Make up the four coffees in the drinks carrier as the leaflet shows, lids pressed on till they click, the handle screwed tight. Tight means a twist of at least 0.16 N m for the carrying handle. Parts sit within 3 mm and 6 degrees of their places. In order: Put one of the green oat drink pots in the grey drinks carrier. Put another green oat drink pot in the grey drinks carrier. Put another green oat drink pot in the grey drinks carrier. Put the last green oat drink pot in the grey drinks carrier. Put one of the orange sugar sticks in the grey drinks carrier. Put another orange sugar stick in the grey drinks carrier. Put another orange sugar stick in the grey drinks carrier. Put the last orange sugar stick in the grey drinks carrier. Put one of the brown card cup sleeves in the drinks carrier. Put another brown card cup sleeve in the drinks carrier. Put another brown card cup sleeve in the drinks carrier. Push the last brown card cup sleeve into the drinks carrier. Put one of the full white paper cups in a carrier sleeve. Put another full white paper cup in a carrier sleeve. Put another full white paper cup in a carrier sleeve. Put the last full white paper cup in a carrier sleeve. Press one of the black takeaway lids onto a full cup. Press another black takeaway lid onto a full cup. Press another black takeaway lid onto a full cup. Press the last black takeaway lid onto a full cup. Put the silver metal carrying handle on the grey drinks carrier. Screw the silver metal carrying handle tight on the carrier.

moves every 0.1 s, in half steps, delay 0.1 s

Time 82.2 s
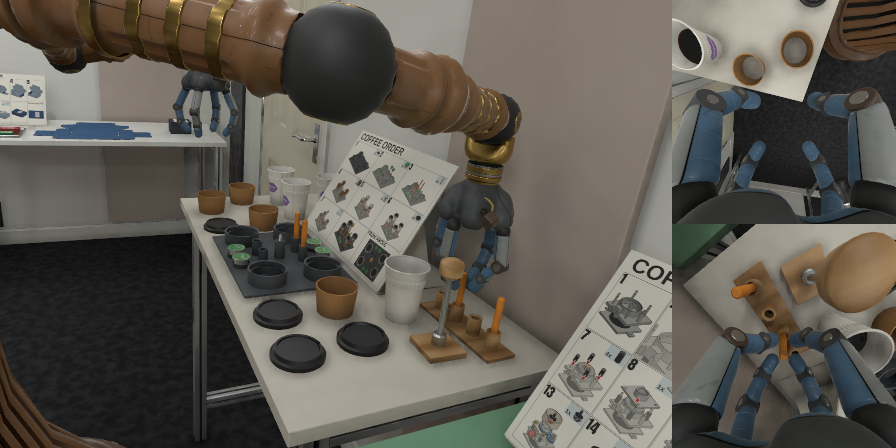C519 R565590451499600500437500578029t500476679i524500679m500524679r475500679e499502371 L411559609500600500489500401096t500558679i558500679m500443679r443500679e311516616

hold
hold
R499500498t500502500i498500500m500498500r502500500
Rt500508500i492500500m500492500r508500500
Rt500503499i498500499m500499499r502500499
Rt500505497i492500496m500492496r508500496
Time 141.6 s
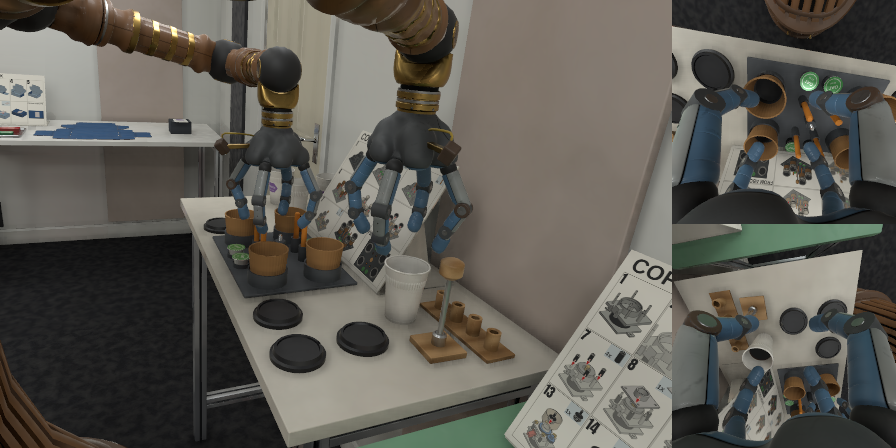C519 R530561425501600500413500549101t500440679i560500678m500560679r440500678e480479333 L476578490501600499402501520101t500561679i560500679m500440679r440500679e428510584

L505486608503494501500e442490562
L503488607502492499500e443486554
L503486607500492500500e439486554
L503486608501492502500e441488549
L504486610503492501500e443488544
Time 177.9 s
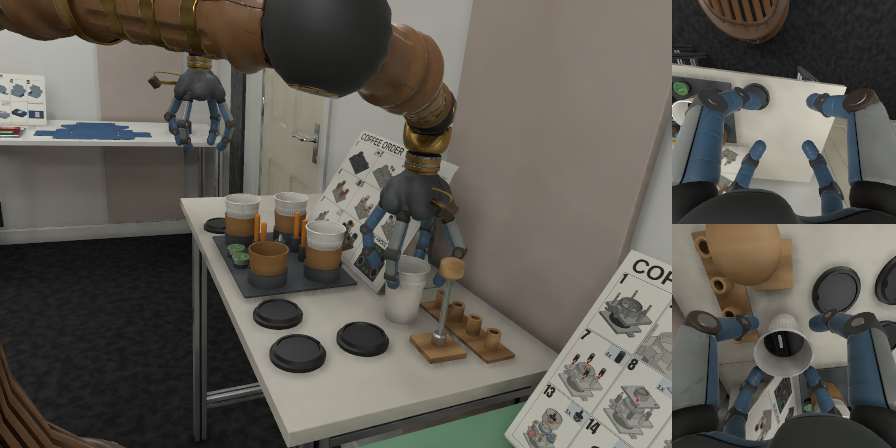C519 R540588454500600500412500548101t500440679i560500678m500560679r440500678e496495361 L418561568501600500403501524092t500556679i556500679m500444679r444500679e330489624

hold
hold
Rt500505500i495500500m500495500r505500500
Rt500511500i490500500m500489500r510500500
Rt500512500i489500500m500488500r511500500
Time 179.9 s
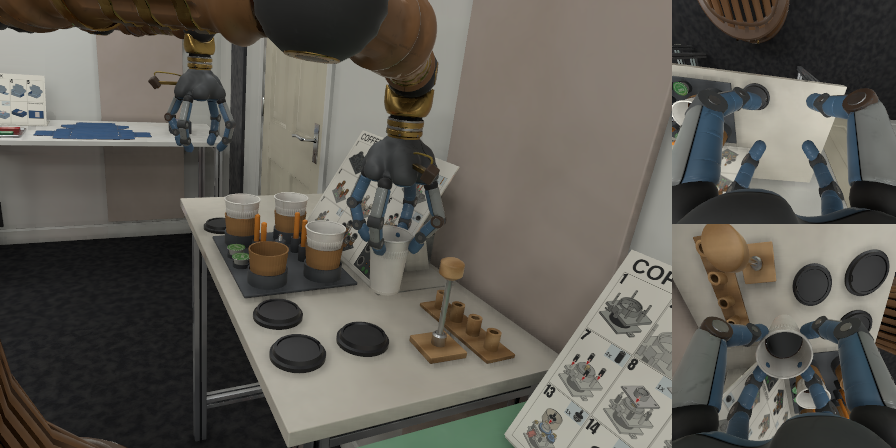C519 R528573453500600500412500548067t500457678i545500678m500544678r456500677e494487355 L418561568500600500403501524092t500556679i556500679m500444679r444500679e330489624

R404470506e496484491 L499500498
R404470515e501488502
R409466526e508482518
R409472537e516486535
R415470550e522484549
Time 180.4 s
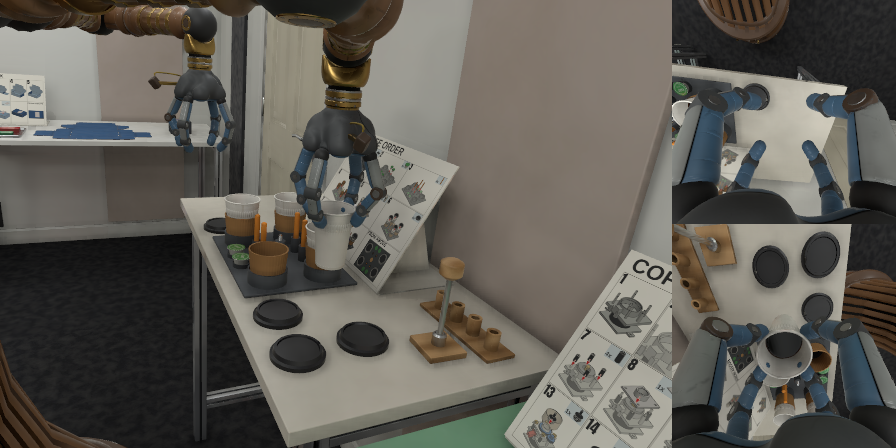C519 R502564456501600500412500548067t500457678i544500678m500543678r456500677e493481353 L418561568500600500403500524092t500556679i556500679m500444679r444500679e330489624

R418472557e526488563
R422478560e528494571
R423492562e528498580
R437512549
R460534529
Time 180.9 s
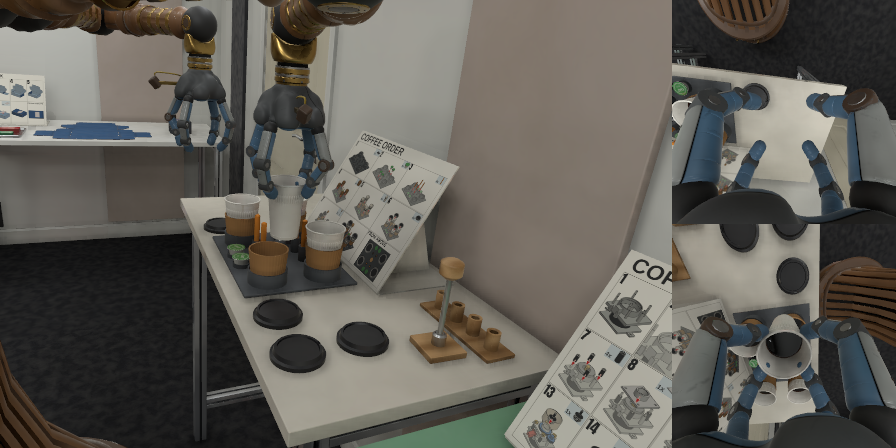C519 R480559472500600500412500548067t500457678i544500678m500543678r456499677e500477370 L418561568500600500403500524092t500556679i556500679m500444679r444500679e330489624

R483536510
R493518499
R498502496
hold
hold
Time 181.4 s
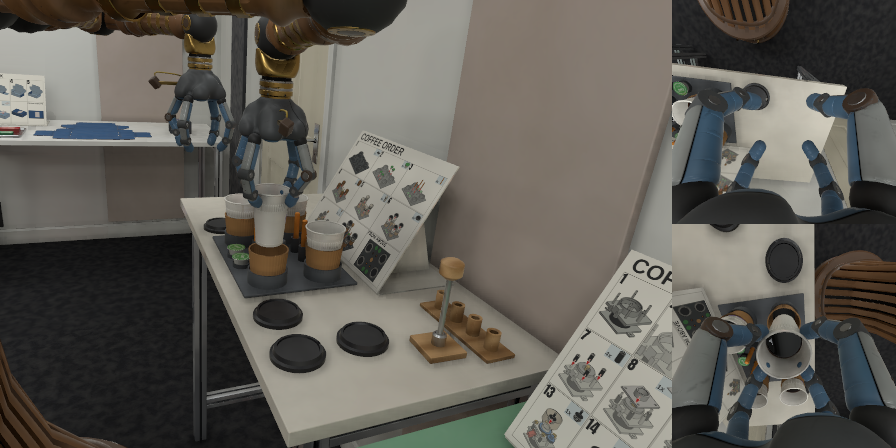C519 R475565476500600500412500548067t500457678i544500678m500543678r456500677e501482376 L418561568500600500403501524092t500556679i556500679m500444679r444500679e330489624

R499508498
R500520496
R499534494
R500544496e502524504
R498550496e503524507
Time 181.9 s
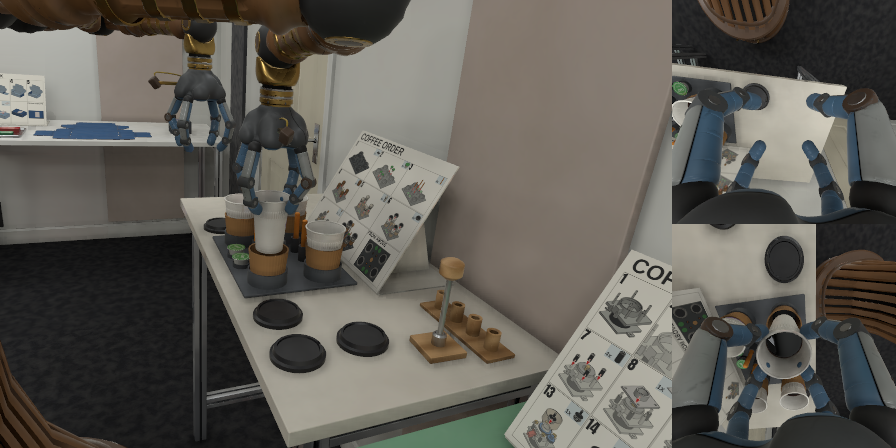C519 R475570476500600500412500548067t500457678i544500678m500543678r456500677e502485376 L418561568501600500403501524092t500556679i556500679m500444679r444500679e330489624

R497550499
R497544499
R498534496
R500522496
R500512496
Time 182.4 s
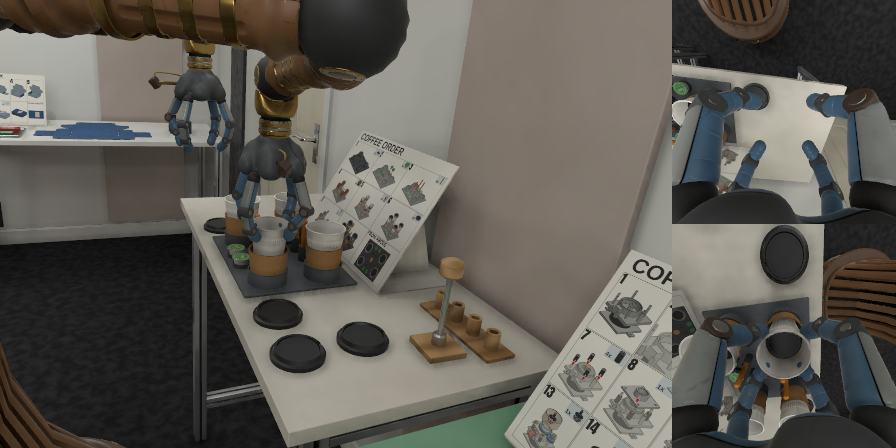C519 R475583476499600500412500548067t500457678i544500678m500543678r456500677e502492377 L418561568501600500403501524092t500556679i556500679m500444679r444500679e330489624

R499504498
hold
hold
R498498496
Ri490499496m500490497r508501498
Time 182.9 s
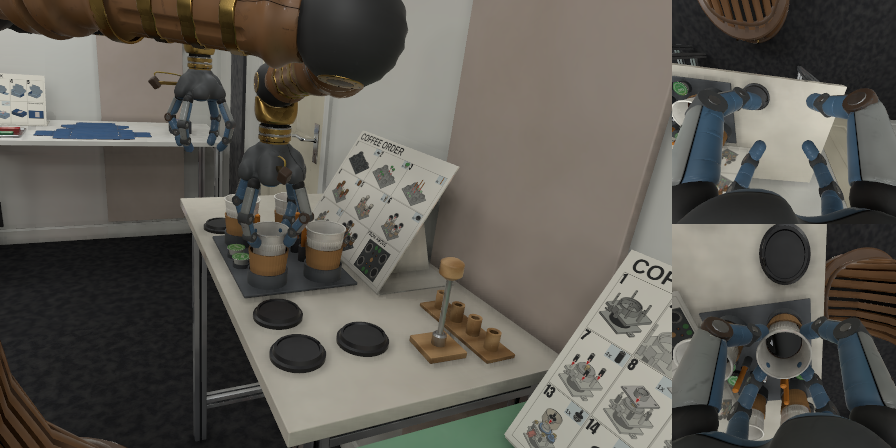C519 R475585476500600500412500548067t500457678i544500678m500543678r456499677e502493377 L418561568501600500403501524092t500556679i556500679m500444679r444500679e330489624

hold
hold
R498498496
hold
hold
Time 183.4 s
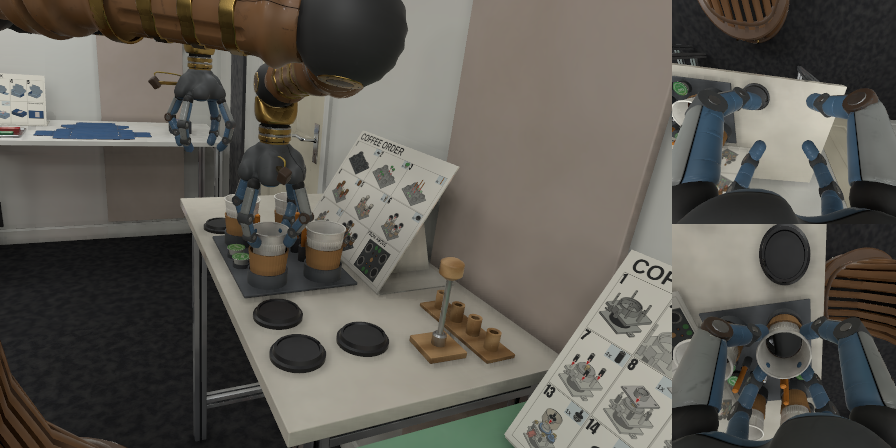C519 R475585476500600500412500548066t500457678i544500677m500543678r456500678e502493377 L418561568501600500403501524092t500556679i556500679m500444679r444500679e330489624

R498500496t500505499i493499498m500493498r507500498
R499502498t500502499i497500499m500498499r502500499
Rt500499500i501500500m500501500r499500500
R497500499t500499500i501500500m500501500r499500500
R497500497t500498500i502500500m500502500r498500500
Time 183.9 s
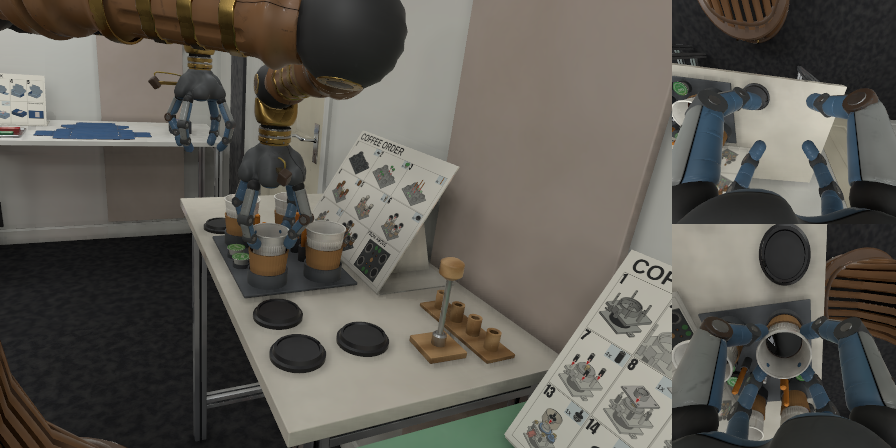C519 R475586476500600500412500548069t500456678i545500678m500544678r455499678e502494377 L418561568501600500403501524092t500556679i556500679m500444679r444500679e330489624

R498500496t500498500i502500500m500502500r498500500
Rt500494500i506500500m500506500r494500500
Rt500488500i512500500m500512500r488500500
Ri510500501r490501501
hold
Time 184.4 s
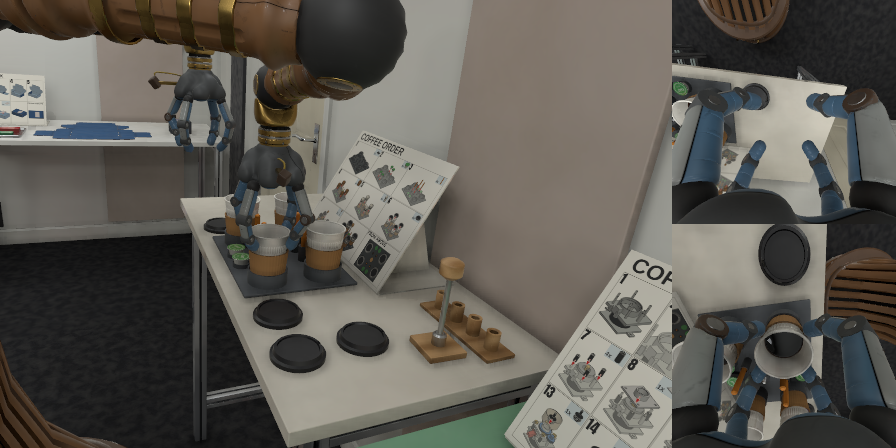C519 R475586476500600500412500548083t500448678i552500678m500551678r448499678e502494377 L418561568501600500403501524092t500556679i556500679m500444679r444500679e330489624

R499494498m500503501
R498468496i501500500r499500500
R498440492
R506430471i501500500r499500500e493452466
R513438446e482452442
